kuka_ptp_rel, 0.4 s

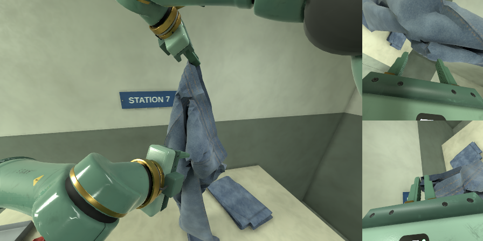R joints 151 -4 -126 56 -130 130 90, 497 -142 1766, 54 -69 -49, -71 -6 -70, 10. L joints 91 19 -74 136 76 -100 14, 352 -69 1491, 64 -59 -50, 37 -34 87, 66. Torso joints 640. Base. Head -12 20. Camera 104 -19 1720, 92 -19 -34, -20 -98 0

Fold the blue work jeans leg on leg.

R: PTP_REL {A1 -1.94, A2 -3.33, A3 0.41, A4 -1.88, A5 1.63, A6 1.84, A7 -0.52}
R: GRIP(6.0)
